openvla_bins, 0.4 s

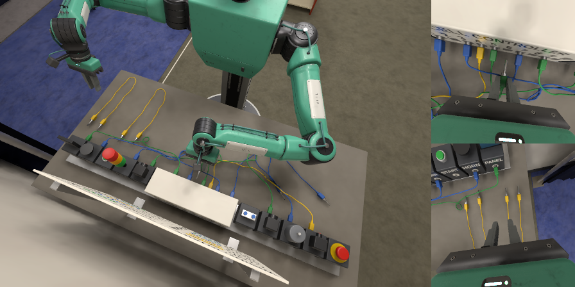R -483 -228 778, -10 61 79, -93 -34 14, 21. L -57 92 772, -11 61 78, -93 -34 13, 14. Base. Camera 819, 2 -40 -91

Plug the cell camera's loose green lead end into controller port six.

128 128 128 128 128 128 49 125 137 133 127 129 128 0 128 128 128
